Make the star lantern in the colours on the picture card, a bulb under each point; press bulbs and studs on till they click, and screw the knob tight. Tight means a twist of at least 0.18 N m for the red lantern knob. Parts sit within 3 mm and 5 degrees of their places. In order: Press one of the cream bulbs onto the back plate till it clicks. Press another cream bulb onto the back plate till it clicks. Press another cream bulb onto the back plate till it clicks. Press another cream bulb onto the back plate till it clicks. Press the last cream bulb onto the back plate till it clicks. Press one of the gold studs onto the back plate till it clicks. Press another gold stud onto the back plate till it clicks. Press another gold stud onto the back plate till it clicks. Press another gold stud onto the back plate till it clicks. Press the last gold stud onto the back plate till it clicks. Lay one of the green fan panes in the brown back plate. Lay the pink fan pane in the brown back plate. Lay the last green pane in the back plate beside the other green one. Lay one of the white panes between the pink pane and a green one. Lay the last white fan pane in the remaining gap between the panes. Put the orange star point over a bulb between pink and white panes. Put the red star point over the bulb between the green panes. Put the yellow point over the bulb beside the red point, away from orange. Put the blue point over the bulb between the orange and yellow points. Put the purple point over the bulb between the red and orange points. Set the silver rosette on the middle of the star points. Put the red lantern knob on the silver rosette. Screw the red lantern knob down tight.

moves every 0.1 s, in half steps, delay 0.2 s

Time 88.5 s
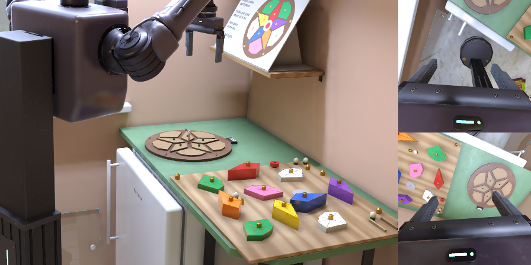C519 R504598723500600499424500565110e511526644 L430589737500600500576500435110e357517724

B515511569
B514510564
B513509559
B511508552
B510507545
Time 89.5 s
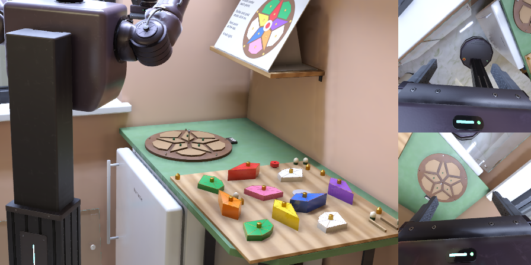C519 R459597768500600500404501528110e496526701 L385589750500600500596500472110e322517708

hold
hold
hold
hold
hold
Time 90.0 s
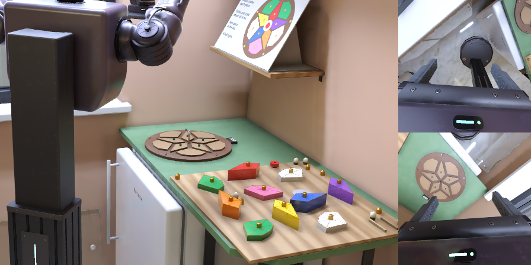C519 R458597769500600500404500527110e495526704 L384589750500600500596500473110e321517706

hold
hold
R518504487503502499460e514496490
R538512478504502500460e533488474
R559520467507504498460e551486455
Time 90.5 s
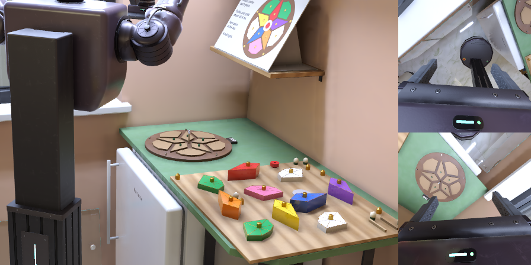C519 R458598769500600500404500527110e494526704 L384589750500600500596500473110e321517706

R577526458510506497500e569496447
R587532455511506498460e578510446
R591536457511506498460e578520446
R589536456510506495460e572524444
R585532455510506495460e565526441
